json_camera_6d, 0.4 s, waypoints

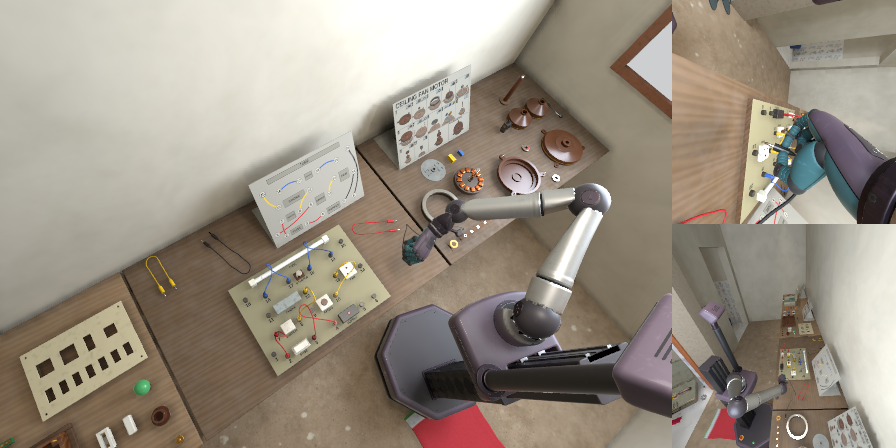R 229 100 1272, -75 16 64, -16 90 -41, 0, tips 18 35 106, 19 56 108, 6 45 63, -10 43 56, -22 42 51. Base. Camera 1323, 9 -40 -91
{"arm": {"position": [0.229, 0.100, 1.272], "rotation": [0.640, 0.410, 0.650, -0.160, 0.898, -0.409], "gripper": 0.000, "thumb": [0.018, 0.035, 0.106], "index": [0.019, 0.056, 0.108], "middle": [0.006, 0.045, 0.063], "ring": [-0.010, 0.043, 0.056], "little": [-0.022, 0.042, 0.051]}, "base": [0.000, 0.000, 0.000]}

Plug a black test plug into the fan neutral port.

{"arm": {"position": [0.135, 0.117, 1.282], "rotation": [0.420, 0.438, 0.795, -0.157, 0.898, -0.411], "gripper": 0.000, "thumb": [0.020, 0.049, 0.099], "index": [0.022, 0.043, 0.100], "middle": [0.006, 0.045, 0.063], "ring": [-0.010, 0.042, 0.057], "little": [-0.022, 0.042, 0.052]}, "base": [0.000, 0.000, 0.000]}
